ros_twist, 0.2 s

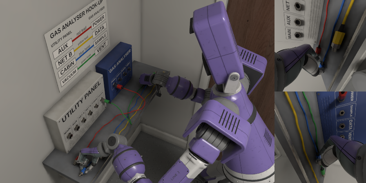R 539 -310 16, 12 -68 -73, 98 18 -1, 5, tips 15 33 124, 15 62 127, 6 43 74, -10 40 66. L 542 351 14, 11 67 -73, -98 17 1, 4, tips 15 -31 124, 16 -58 125, 6 -44 72, -10 -40 63. Base. Camera 23 821 1108, 34 -65 -68, -89 -46 0

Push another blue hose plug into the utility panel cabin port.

right_twist: {linear: {x: -0.001, y: 0.002, z: 0.007}, angular: {x: 0.01, y: -0.01, z: 0.01}}
right_gripper: {position: 0.000}
right_thumb: {thumb_x: 0.009, thumb_y: 0.072, thumb_z: -0.025}
right_index: {index_x: 0.015, index_y: -0.067, index_z: -0.033}
right_middle: {middle_x: 0.000, middle_y: 0.000, middle_z: -0.016}
right_ring: {ring_x: 0.000, ring_y: 0.000, ring_z: -0.016}
left_twist: {linear: {x: -0.001, y: 0.002, z: 0.009}, angular: {x: 0.00, y: 0.00, z: 0.00}}
left_gripper: {position: 0.000}
left_thumb: {thumb_x: 0.000, thumb_y: 0.000, thumb_z: 0.000}
left_index: {index_x: 0.000, index_y: 0.000, index_z: 0.000}
left_middle: {middle_x: 0.000, middle_y: -0.001, middle_z: -0.012}
left_ring: {ring_x: 0.000, ring_y: 0.000, ring_z: -0.011}
cmd_vel: {linear: {x: 0.000, y: 0.000}, angular: {z: 0.00}}
